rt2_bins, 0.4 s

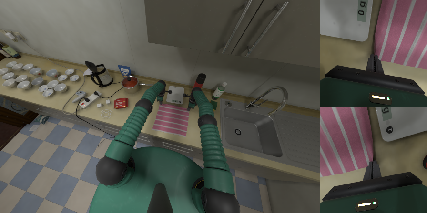R 662 -120 25, 0 0 -100, 100 1 0, 2. L 664 156 26, 0 1 -100, -100 0 0, 2. Base. Camera 103 17 913, 50 13 -86, 25 -97 0

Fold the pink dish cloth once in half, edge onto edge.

0 123 128 134 127 126 130 251 123 128 135 128 128 128 253 128 128 128
